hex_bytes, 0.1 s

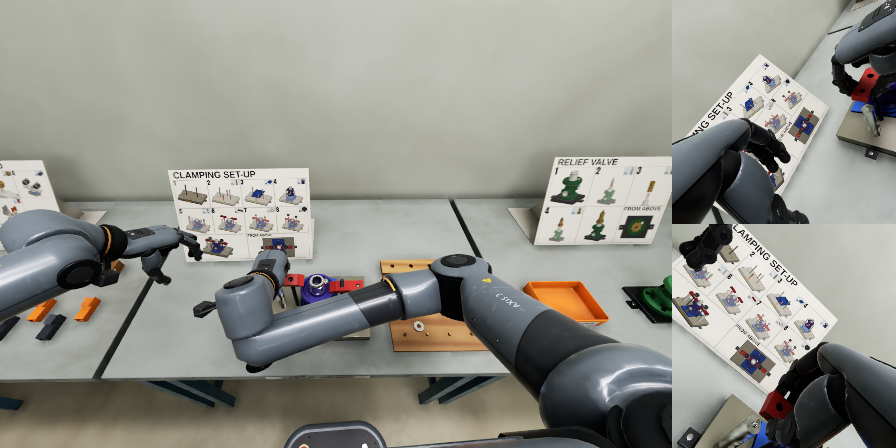R -144 521 308, 6 98 21, -3 -21 98, 22, tips 17 28 124, 25 67 125, 6 66 125, -14 43 56. L -346 465 307, 0 100 0, -47 0 -88, 57, tips 17 -10 124, 27 -84 125, 6 -84 125, -13 -40 67. Base. Head -4 47. Camera 688, 0 73 68, 100 0 0

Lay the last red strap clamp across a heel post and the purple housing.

7FF812809800800800ECB800800800800800800800800800800800800800800800800800800676800800800800800800800800800800800800800800800800800
